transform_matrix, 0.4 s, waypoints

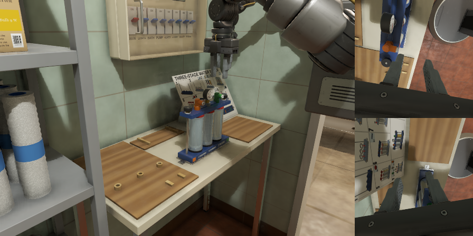R 578 -178 313, 0 0 -100, -96 -29 0, 41. L 438 104 326, 0 0 -100, -100 3 0, 36. Base. Camera -16 883 481, 60 -73 -34, -77 -64 1
right matrix: 0.288 -0.958 0.000 0.578 -0.958 -0.288 0.003 -0.178 -0.003 -0.001 -1.000 0.313; gripper: 0.041
left matrix: -0.029 -1.000 -0.004 0.438 -1.000 0.029 0.002 0.104 -0.002 0.004 -1.000 0.326; gripper: 0.036
base: 0.000 0.000 0.000

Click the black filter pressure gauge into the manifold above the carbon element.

done
